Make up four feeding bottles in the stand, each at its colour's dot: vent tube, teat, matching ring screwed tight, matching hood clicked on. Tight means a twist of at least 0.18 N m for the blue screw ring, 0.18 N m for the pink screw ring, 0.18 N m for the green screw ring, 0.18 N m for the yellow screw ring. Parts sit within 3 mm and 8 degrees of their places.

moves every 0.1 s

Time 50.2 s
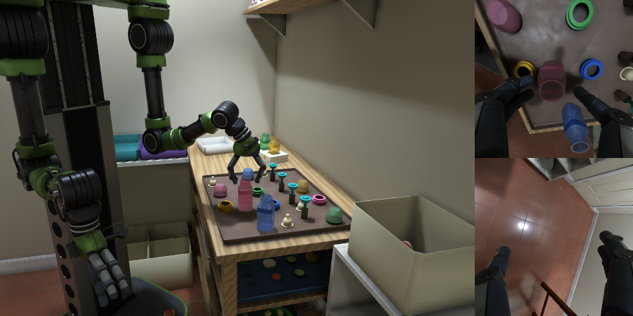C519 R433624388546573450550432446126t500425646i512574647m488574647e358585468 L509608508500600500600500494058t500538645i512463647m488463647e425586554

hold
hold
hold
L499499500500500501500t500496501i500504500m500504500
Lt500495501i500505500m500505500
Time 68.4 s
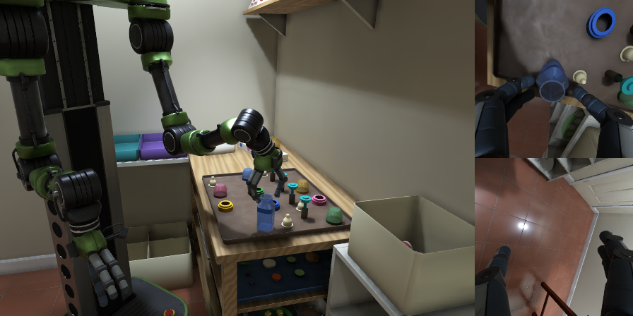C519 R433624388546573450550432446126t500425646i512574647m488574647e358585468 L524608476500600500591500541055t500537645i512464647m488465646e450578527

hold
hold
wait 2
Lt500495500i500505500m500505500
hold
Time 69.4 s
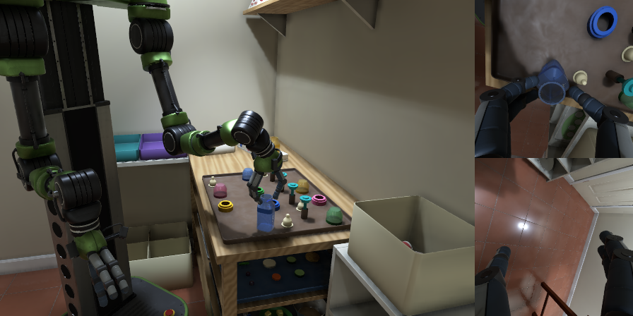C519 R433624388546573450550432446126t500425646i512574647m488574647e358585468 L524609476500600500591500541042t500530645i512471647m488471646e450578528

Lt500495500i500506500m500505500
Lt500495500i500506500m500504500
Li500506500m500505500
Lt500495500i500506500m500505500
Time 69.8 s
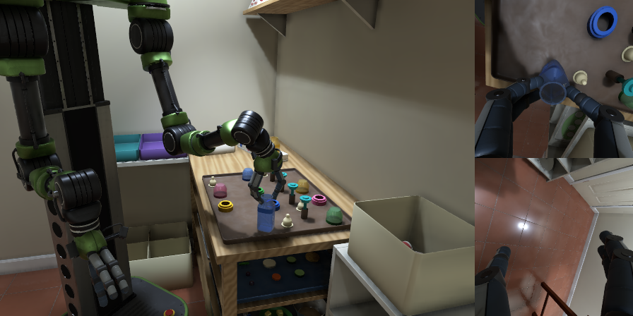C519 R433624388546573450550432446126t500425646i512574647m488574647e358585468 L524609476500600500591500541032t500525645i512477647m488475646e450578528

Lt500497499i500503499m500502500
Lt500491497i500506497m500505498
Lt500486495i500510496m500510497
Lt500485495i500512496m500511496
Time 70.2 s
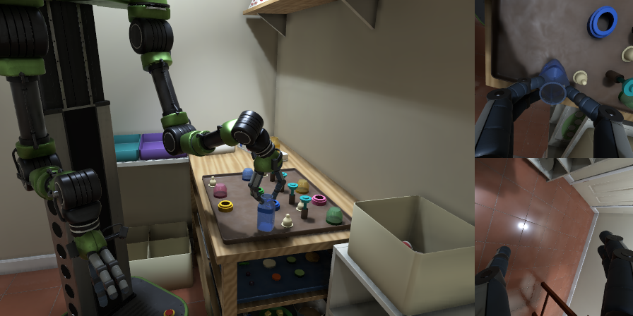C519 R433624388546573450550432446126t500425646i512574647m488574647e358585468 L524609476500600500591500541029t500524645i512478646m488476646e450578528

Lm500512496
hold
L499498501m500511497
L499489501
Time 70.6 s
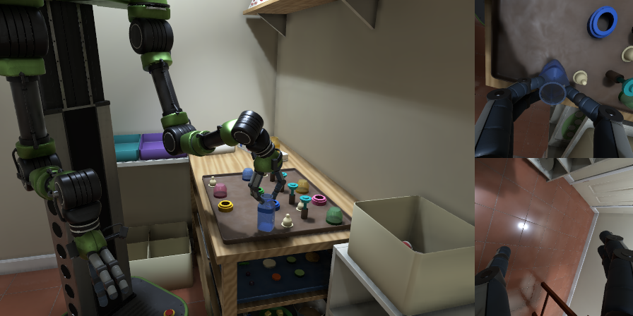C519 R433624388546573450550432446126t500425646i512574647m488574647e358585468 L524609476500600500591500541029t500523645i512478646m488477646e450578528

L500478502
L500462504
L500453511500499500500
L498459528500498500500
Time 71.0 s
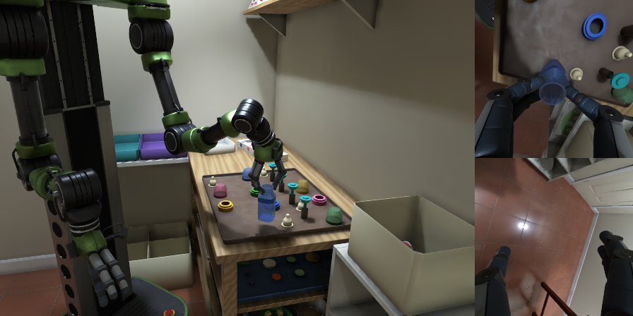C519 R433624388546573450550432446126t500425646i512574647m488574647e358585468 L524601476500600500591500541029t500523645i512478646m488477646e452577526

L496472546500496500500
L493486560501494500500
L491494567501493500500
L491498570501492500500
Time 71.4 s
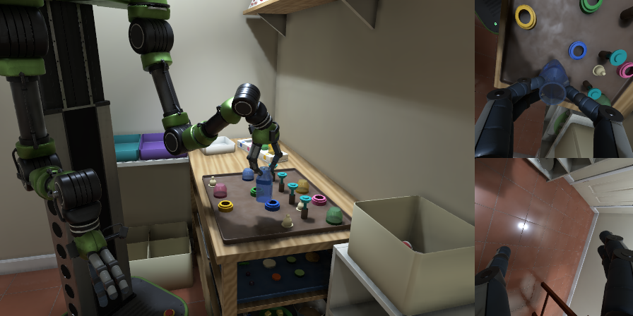C519 R433624388546573450550432446126t500425646i512574647m488574647e358585468 L522592494500600500588500547028t500523645i512478646m488477646e449580533

L491499571500492500500
L492499569500491500500
L492499568500490500500
L492499568501489500500
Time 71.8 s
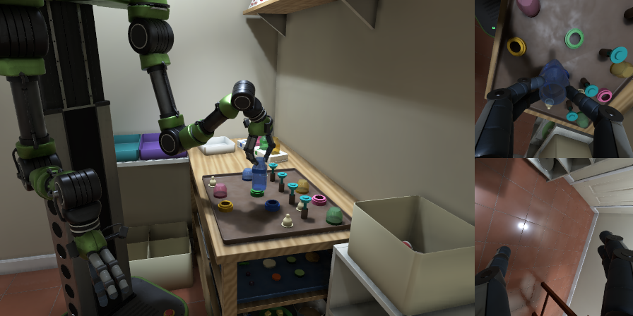C519 R433624388546573450550432446126t500425646i512574647m488574647e358585468 L520592517500600499583500555028t500523645i512479646m488477646e443583544

L491499569501488500500
L491499568501487500500
L490499567501486500500
L490500567501486500500
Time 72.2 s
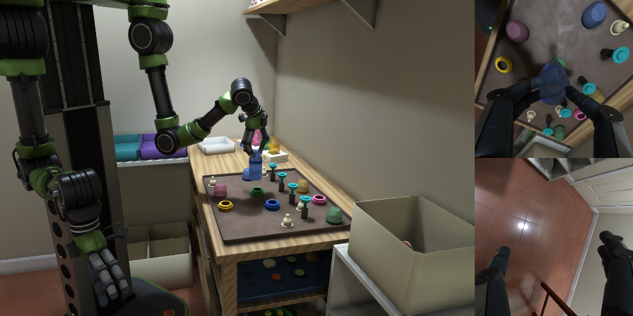C519 R433624388546573450550432446126t500425646i512574647m488574647e358585468 L518592540500600499574500567028t500523645i512479646m488477646e437585550

L490500568501486500500
L492500569501486500500
L494499569501485500500
L494499569501485500500
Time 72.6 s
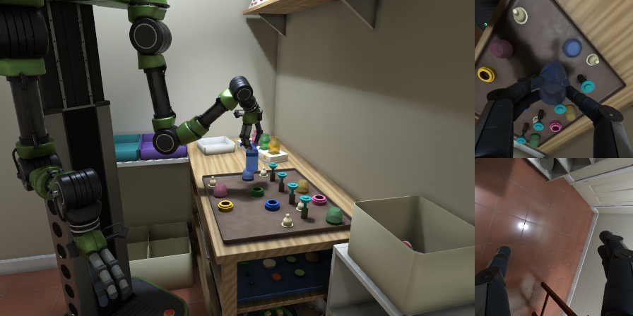C519 R433624388546573450550432446126t500425646i512574647m488574647e358585468 L515592563500600499562500578028t500523645i512479646m488477646e434585554

L493499568501485500500
L492499567501485500500
L491499568501486500500
L491499568501487500500
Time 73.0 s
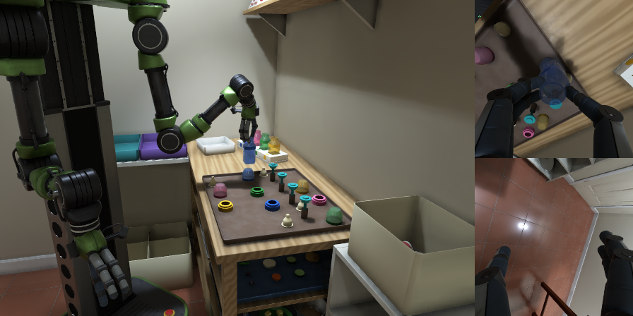C519 R433624388546573450550432446126t500425646i512574647m488574647e358585468 L514592582500600499550500587028t500523645i512479646m488477646e435585556

L491500569501487500500
L492500569501488500500
L493501569501489500500
L494500570501489500500
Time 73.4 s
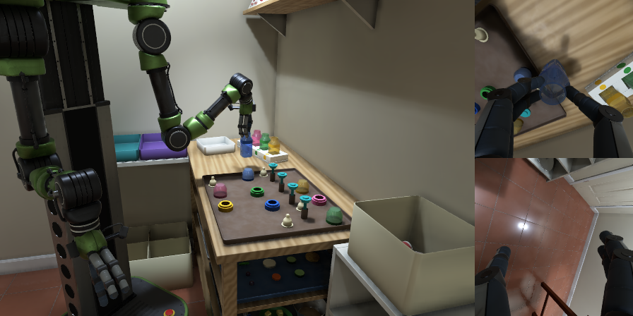C519 R433624388546573450550432446126t500425646i512574647m488574647e358585468 L511592605500600499537501593028t500523645i512479646m488477646e440584562

L494499570501490500500
L493498569501491500500
L492498569501492500500
L491499569501493500500
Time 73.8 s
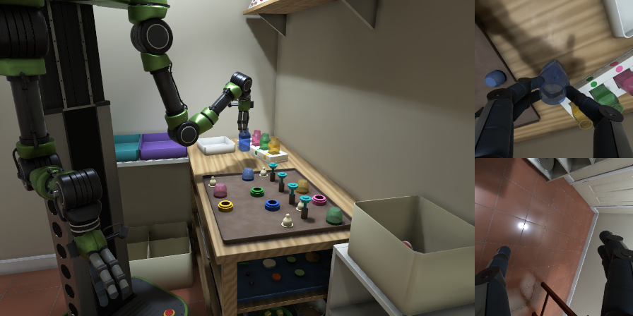C519 R433624388546573450550432447126t500425646i512574647m488574647e358585468 L509592631500600499525501597028t500523645i512479646m488477646e446582571

L490499569501494499500
L490499568501495499500
L490498567501495500500
L492498567501496500500
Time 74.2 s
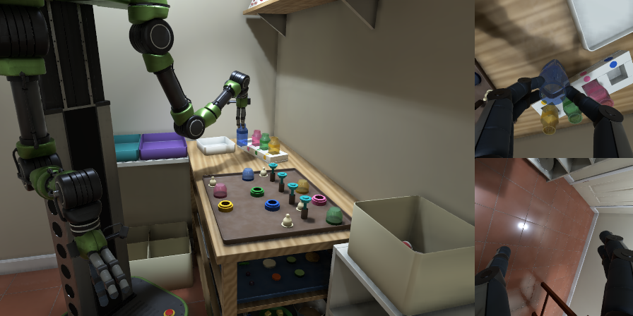C519 R433624388546573450550432447126t500425646i512574647m488574647e358585468 L506592654500600499518501598028t500523645i512479646m488477646e451577582

L495499568501497500500
L501500568
L507501567
L517501564501502499500
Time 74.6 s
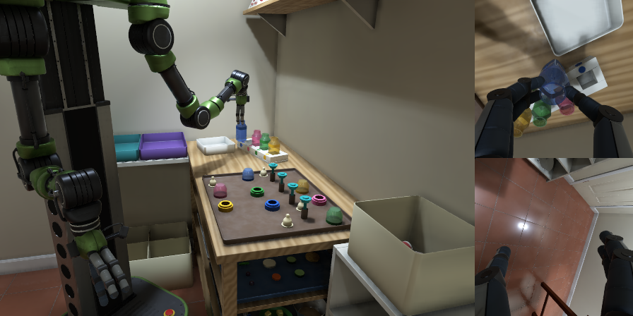C519 R433624388546573450550432447126t500425646i512574647m488574647e358585468 L507593677499600499516501599028t500523645i512479646m488477646e456570596

L525501560501504499500
L529502554501505499500
L528503545501505499500
L520508531501504499500
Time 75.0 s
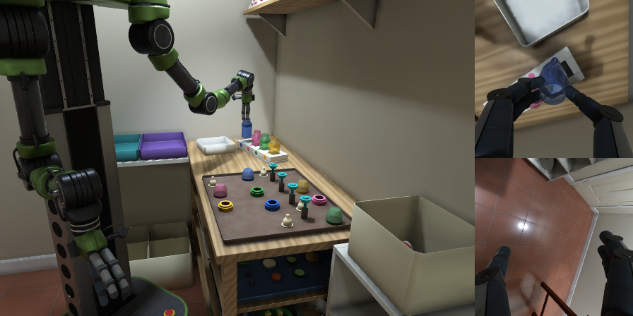C519 R433624388546573450550432447126t500425646i512574647m488574647e358585468 L515594696500600499520501598028t500523645i512479646m488477646e463557610

L512512518
L506510508
Lm500512496
L500501500
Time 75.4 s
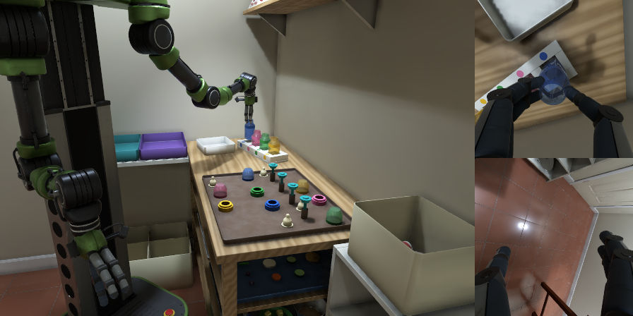C519 R433624388546573450550432447126t500425646i512574647m488574647e358585468 L519597700500600499522501597028t500523645i512479646m488477646e465552613

hold
hold
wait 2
L499499498
hold
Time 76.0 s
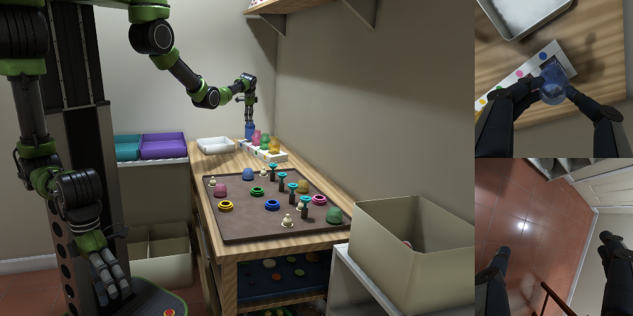C519 R433624388546573450550432447126t500425646i512574647m488574647e358585468 L519598700500600500522500597028t500523645i512479646m488477646e465553613

hold
hold
hold
L498499499500501500500
L497500499
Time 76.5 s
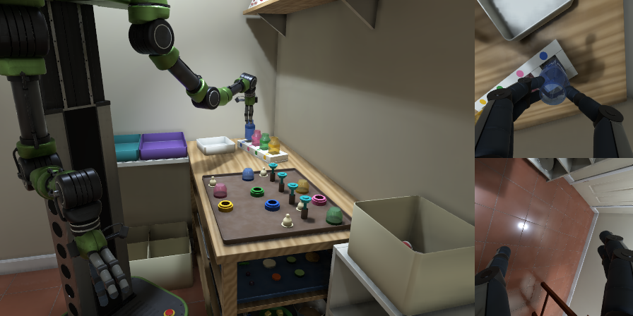C519 R433624388546573450550432447126t500425646i512574647m488574647e358585468 L519598700500600500523500597028t500523645i512479646m488477646e465553613

L496500499499502500500
L496501499499502500500
L497501498499502500500
L498502498
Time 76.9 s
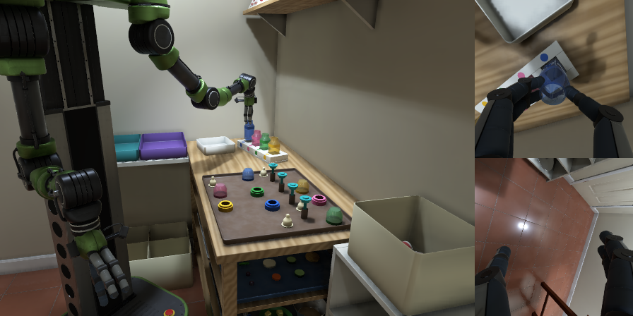C519 R433624388546573450550432447126t500425646i512574647m488574647e358585468 L518598700500600499525501597028t500523645i512479646m488477646e465553613

L499502499
L499503500
L499503500
L498504500
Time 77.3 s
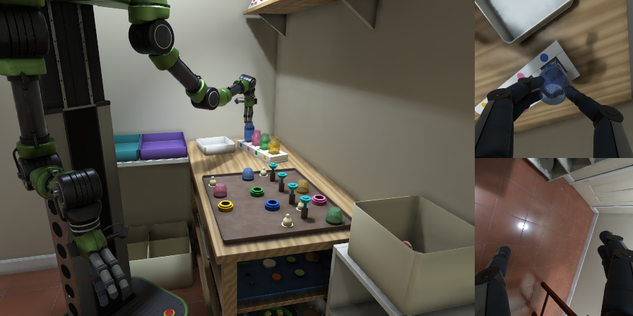C519 R433624388546573450550432447126t500425646i512574647m488574647e358585468 L518600700500600499525501597028t500523645i512479646m488477646e465554613

L498505499
L498506499
L499506499
L499506499
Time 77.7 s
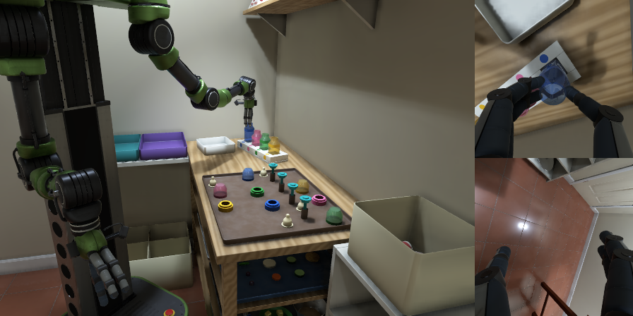C519 R433624388546573450550432447126t500425646i512574647m488574647e358585468 L518602700500600499525501597028t500523645i512479646m488477646e464554612

L499507499
L499507499
L499506499
L499506500
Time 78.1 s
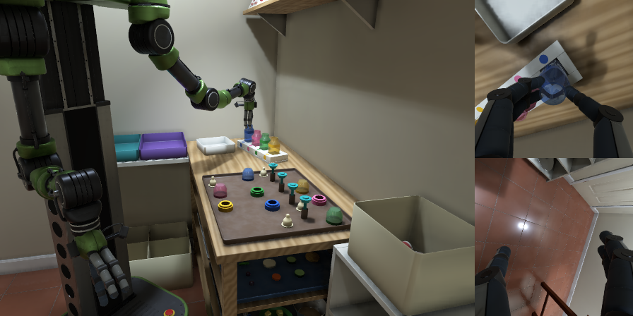C519 R433624388546573450550432447126t500425646i512574647m488574647e358585468 L518605699500600499525501597028t500523645i512479646m488477646e464554612

L499506500
L499506500
L499505500
L499505500
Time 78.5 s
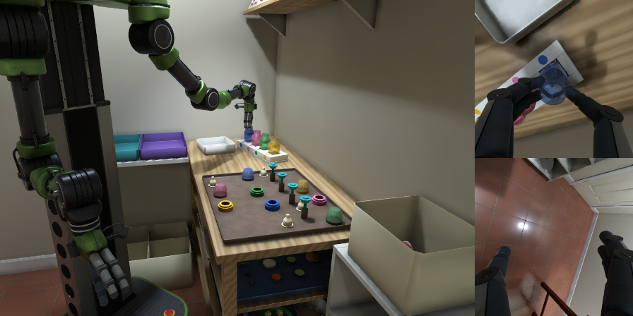C519 R433624388546573450550432447126t500425646i512574647m488574647e358585468 L518607699500600499525501597028t500523645i512479646m488477646e464554612

L499504500
hold
L499501499
hold
L498501499
hold
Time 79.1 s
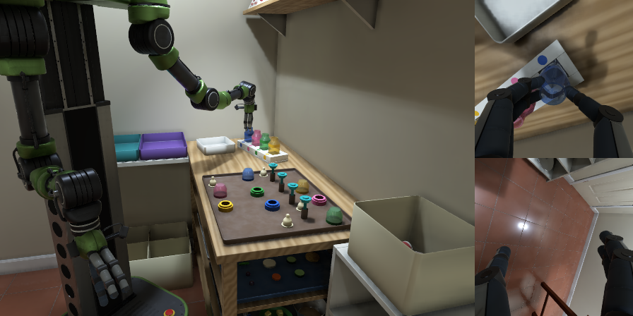C519 R433624388546573450550432447126t500425646i512574647m488574647e358585468 L518608700500600499525501597028t500523645i512479646m488477646e464554612

L499502500
L499499500
hold
hold
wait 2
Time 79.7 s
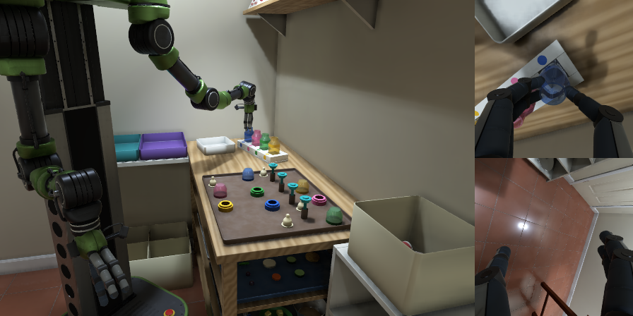C519 R433624388546573450550432447126t500425646i512574647m488574647e358585468 L518608700500600499525501597030t500524645i512478646m488476646e464554612

hold
Lt500489497i500509497m500510497
Lt500496499i500503499m500504499
Lt500501500i500499500m500499500
Lt500502500i500498500m500498500
Lt500503500i500497500m500497500
Lt500504500i500496500m500496500
Lt500511500i500488500m500490500
Lt500509500m500492500
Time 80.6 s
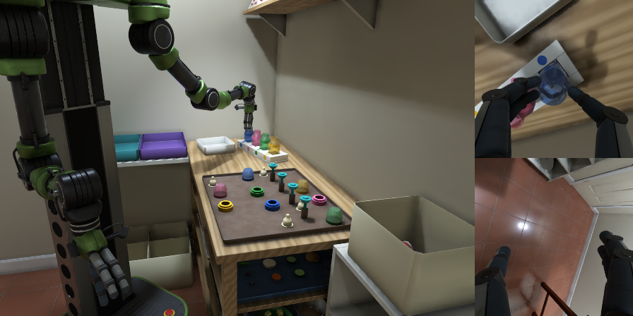C519 R433624388546573450550432447126t500425646i512574647m488574647e358585468 L518608700500600499525501597044t500532645i512471647m488469646e464554612

hold
hold
L499498499t500501501
L498490499
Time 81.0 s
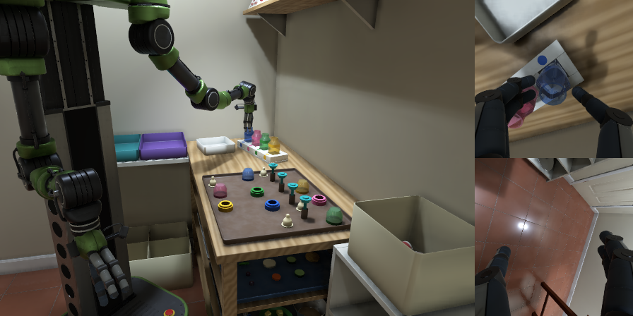C519 R433624388546573450550432447126t500425646i512574647m488574647e358585468 L518608700500600499525501597053t500536645i512465647m488466646e464554612

L498480499
L499469493m500499501
L501462484500501500500
L504469467
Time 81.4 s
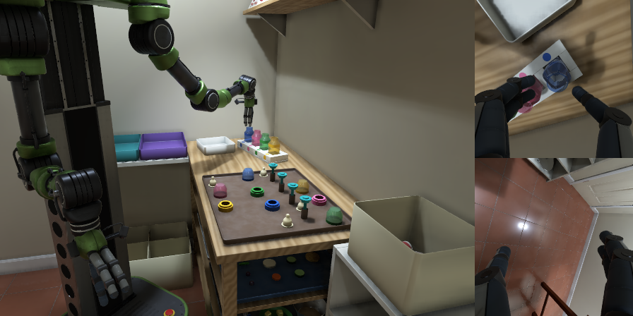C519 R433624388546573450550432447126t500425646i512574647m488574647e358585468 L518598697500600499526501597054t500536646i512465647m488465647e464555611

L506481452
L508492441500501500500
L509497437500502500500
L511499435500503500500
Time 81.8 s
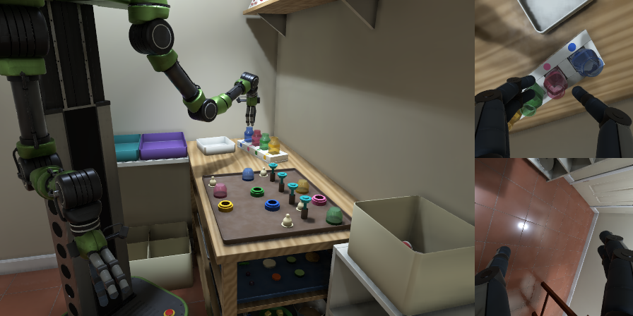C519 R433624388546573450550432446126t500425646i512574647m488574647e358585468 L521595678500600500527500596054t500536646i512465647m488465647e463564600

L511500434499503500500
L511501434499503500500
L510501436499503500500
L510500436499504500500
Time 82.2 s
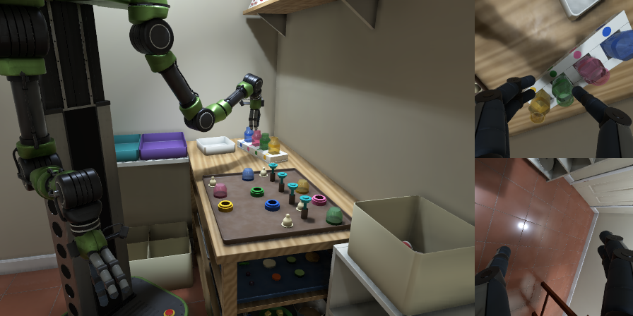C519 R433624388546573450550432447126t500425646i512574647m488574647e358585468 L525596659501600500530500595054t500536646i512465647m488465647e460572588

L510500436500504500500
L509500435500505501500
L508502435500505500500
L509503435499506500500
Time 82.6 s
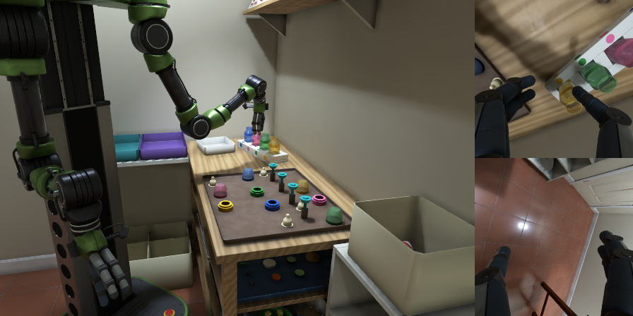C519 R433624388546573450550432447126t500425646i512574647m488574647e358585468 L528596637500600500535499594054t500536646i512465647m488465647e457577577

L509504436499506500500
L511504436499507500500
L511505437499507500500
L510507437500508500500
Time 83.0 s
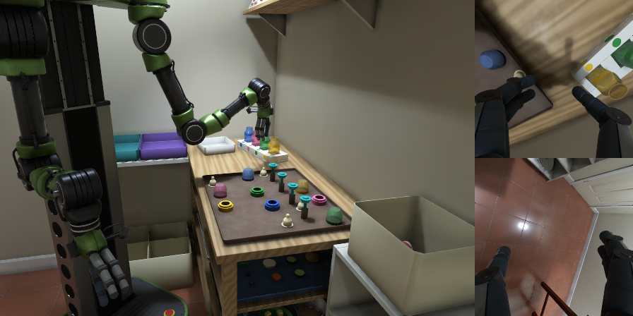C519 R433624388546573450550432447126t500425646i512574647m488574647e358585468 L532598613500600500543500590054t500536646i512465647m488465647e454580568

L509508437500508500500
L508508436500508500500
L508507436499508500500
L508506437499509500500
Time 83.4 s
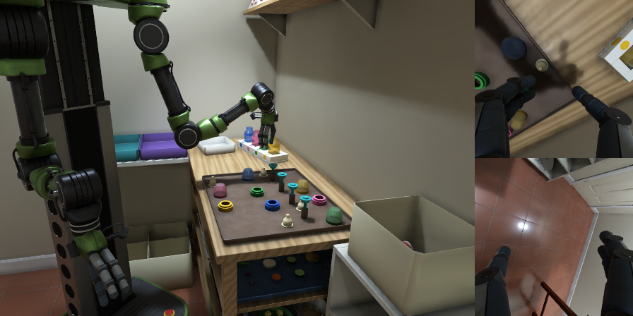C519 R433624388546573450550432446126t500425646i512574647m488574647e358585468 L535601592500600500551500586054t500536646i512465647m488465647e450582561

L508507439499509500500
L507512446500508500500
L506519455500506500500
L504523471500504500500
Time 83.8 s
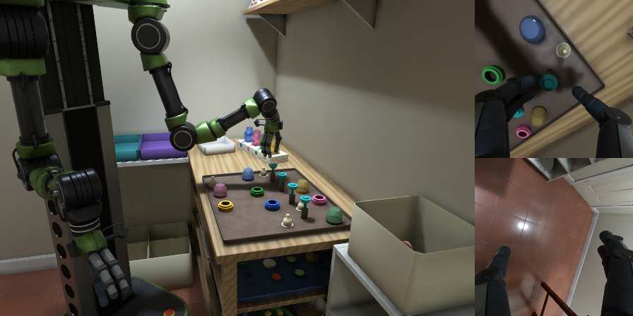C519 R433624388546573450550432446126t500425646i512574647m488574647e358585468 L538604576500600501558499581054t500536646i512465647m488465647e448583556

L502523485
L501516495
hold
hold
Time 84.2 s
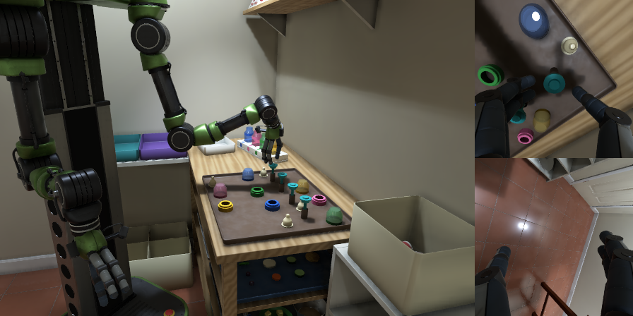C519 R433624388546573450550432446126t500425646i512574647m488574647e358585468 L538611572500600501560500580054t500536646i512465647m488465647e446583555

hold
L499500500
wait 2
L499503501
L500506502
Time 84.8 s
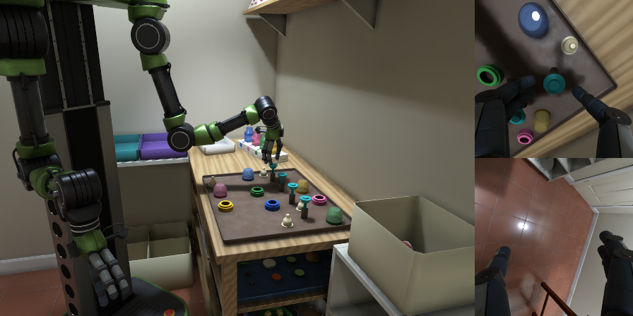C519 R433624388546573450550432446126t500425646i512574647m488574647e358585468 L538612572500600500560500580054t500536646i512465647m488465647e446583555

L500511502499500500500
L500513502
L500512501
L499509501
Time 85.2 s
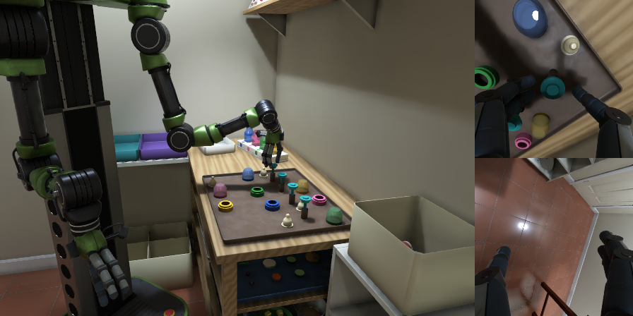C519 R433624388546573450550432446126t500425646i512574647m488574647e358585468 L539616573500600500560500580054t500536646i512465647m488465647e446583555

L499505500
hold
L499500500
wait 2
Lt500495500i500505500m500505500
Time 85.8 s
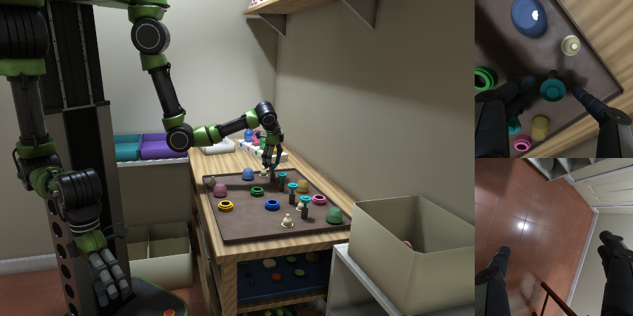C519 R433624388546573450550432446126t500425646i512574647m488574647e358585468 L539617573500600500560500580054t500536646i512465647m488465647e445583555

hold
Lt500494500i500505500m500506500
Lt500494500i500505500m500506500
Lt500494500i500505500m500506500
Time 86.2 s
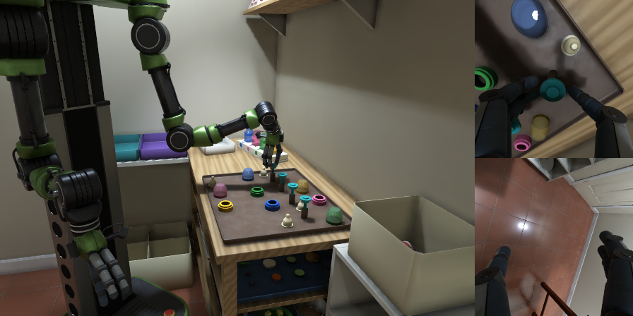C519 R433624388546573450550432446126t500425646i512574647m488574647e358585468 L539617573500600500560500580041t500529646i512471647m488472647e445583555

Lt500494500i500505500m500506500
Lt500494500i500505500m500506500
Lt500494500i500505500m500506500
Lt500499499i500505500m500501499
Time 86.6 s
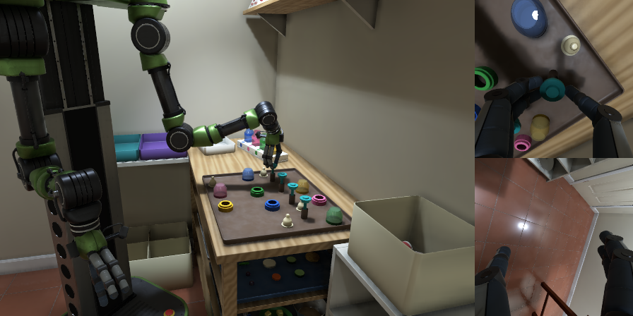C519 R433624388546573450550432446126t500425646i512574647m488574647e358585468 L539617573500600500560500580032t500524646i512476647m488475648e445583555

Lt500500499i500505500
Lt500494498i500502499m500505498
Lt500490497i500503498m500508498
Lt500489498
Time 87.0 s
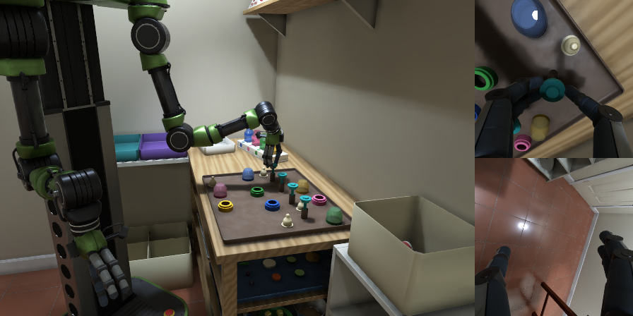C519 R433624388546573450550432446126t500425646i512574647m488574647e358585468 L539617573500600500560500580030t500524645i512477646m488475647e445583555

Lt500491498i500504499
Li500505499m500508498
Lm500509498
L499498500
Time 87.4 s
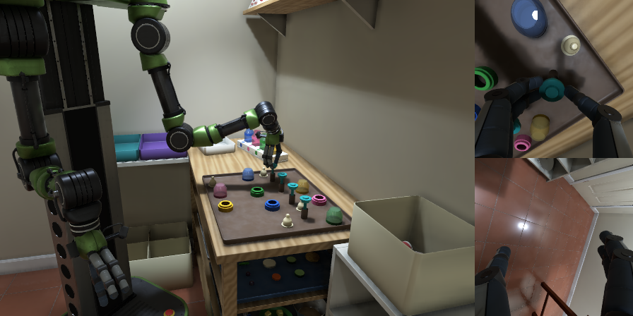C519 R433624388546573450550432446126t500425646i512574647m488574647e358585468 L539617573500600500560500580030t500523646i512476646m488475647e445583555

L499490500
L498479500
L498464500
L498454502
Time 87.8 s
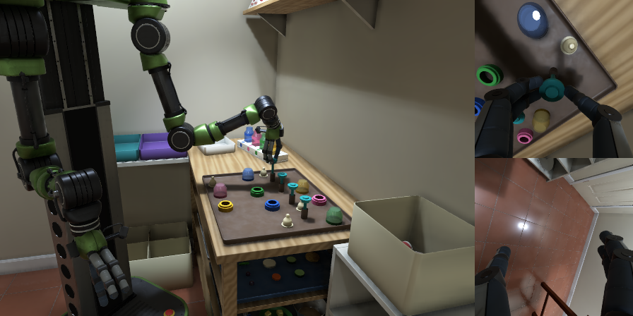C519 R433624388546573450550432446126t500425646i512574647m488574647e358585468 L539609573500600500560500580030t500523646i512476646m488475647e446583555

L497451512500498500500
L495454525500495500500
L491465540500492500500
L489474550500491500500
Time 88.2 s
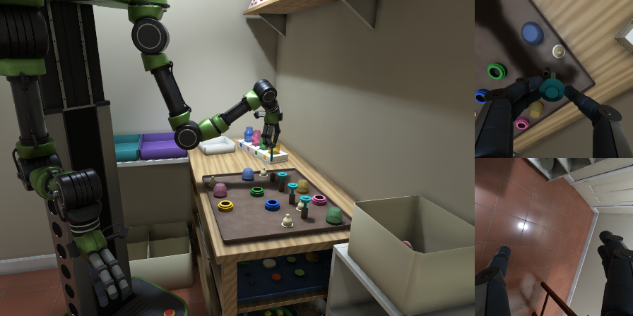C519 R433624388546573450550432446126t500425646i512574647m488574647e358585468 L537595581501600499555500584030t500523646i512476646m488475647e452582557

L487482556500490500500
L488485559500490500500
L487487560500490500500
L487487560501490501500
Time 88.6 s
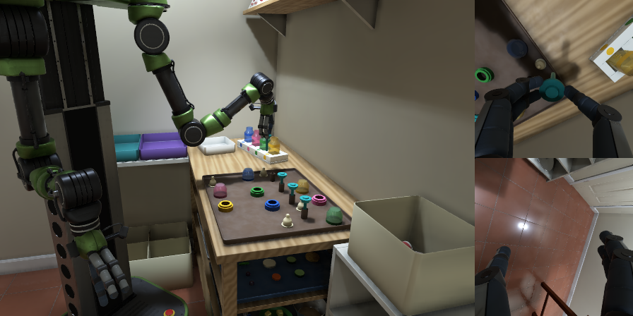C519 R433624388546573450550432447126t500425646i512574647m488574647e358585468 L534591598501600499546501589030t500523646i512476646m488475647e455580563

L487487560501490500500
L487487560501490500500
L487488561501491500500i500506499
L487488561501491500500
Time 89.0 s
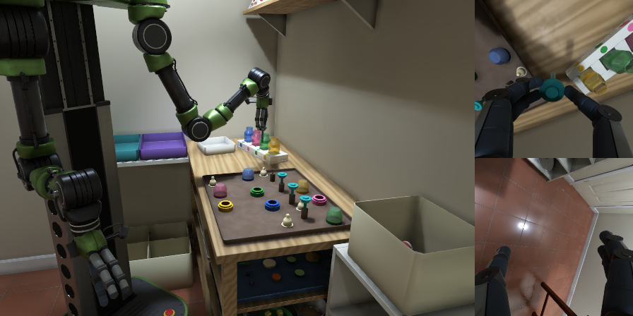C519 R433624388546573450550432447126t500425646i512574647m488574647e358585468 L530587621500600499535500594030t500523646i512477646m488475647e458578571

L487489561500492500500
L487491561500492500500
L488493560500493500500
L489494559501493500500
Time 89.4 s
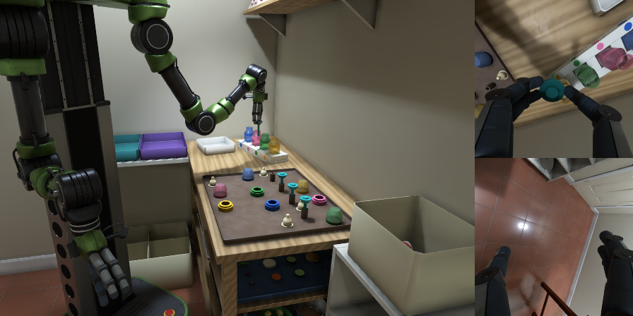C519 R433624388546573450550432447126t500425646i512574647m488574647e358585468 L526584642500600499526501597030t500523646i512477646m488475647e462574581

L490494559501493500500
L490495560501494500500t500490497i500507498m500510498
L490497560501494500500t500489497m500511498
L489499560501495499500
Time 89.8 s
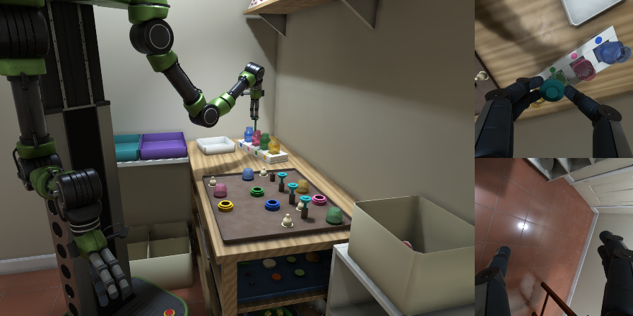C519 R433624388546573450550432447126t500425646i512574647m488574647e358585468 L524583662500600499519501598030t500523646i512477646m488475647e465568591

L489499561501495499500m500511497
L489498562501496499500
L489498562501496500500
L489498560501496500500
